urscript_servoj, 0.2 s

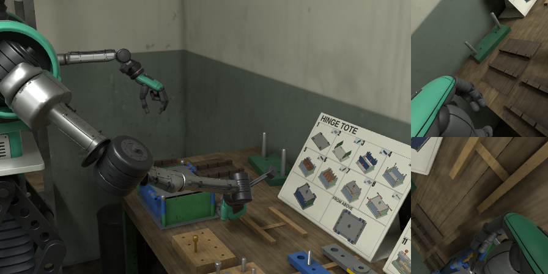R joints 42 36 -58 57 116 -53 67, 540 -122 80, 1 100 -5, 34 -5 -94, 12, tips 15 33 124, 24 59 125, 6 62 125, -10 40 64, -21 39 58. L joints 34 69 -34 87 84 -56 -19, 515 410 203, 0 1 -100, -91 42 0, 31, tips 15 -24 124, 23 -70 125, 6 -70 125, -10 -40 66, -21 -39 60. Torso joints 419. Base. Camera -39 -1276 664, 39 87 -31, 91 -41 0
servoj([0.7342, 0.6240, -1.0127, 0.9992, 2.0164, -0.9265, 1.1665]) # right
rq_move(224) # right
set_thumb([0.015, 0.033, 0.124]) # right
set_index([0.024, 0.059, 0.125]) # right
set_middle([0.006, 0.062, 0.125]) # right
set_ring([-0.010, 0.040, 0.064]) # right
set_little([-0.021, 0.039, 0.058]) # right
servoj([0.5940, 1.2084, -0.5904, 1.5232, 1.4665, -0.9690, -0.3376]) # left
rq_move(173) # left
set_thumb([0.015, -0.024, 0.124]) # left
set_index([0.023, -0.070, 0.125]) # left
set_middle([0.006, -0.070, 0.125]) # left
set_ring([-0.010, -0.040, 0.066]) # left
set_little([-0.021, -0.039, 0.060]) # left
set_torso([0.419])
set_base([0.000, 0.000, 0.0000])

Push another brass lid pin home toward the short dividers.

servoj([0.7347, 0.6244, -1.0118, 0.9984, 2.0165, -0.9289, 1.1657]) # right
rq_move(231) # right
set_thumb([0.015, 0.035, 0.124]) # right
set_index([0.024, 0.060, 0.125]) # right
set_middle([0.006, 0.061, 0.125]) # right
set_ring([-0.010, 0.040, 0.066]) # right
set_little([-0.021, 0.039, 0.059]) # right
servoj([0.5940, 1.2075, -0.5910, 1.5228, 1.4653, -0.9683, -0.3373]) # left
rq_move(174) # left
set_middle([0.006, -0.069, 0.125]) # left
set_ring([-0.010, -0.041, 0.066]) # left
set_base([0.000, 0.000, 0.0001])
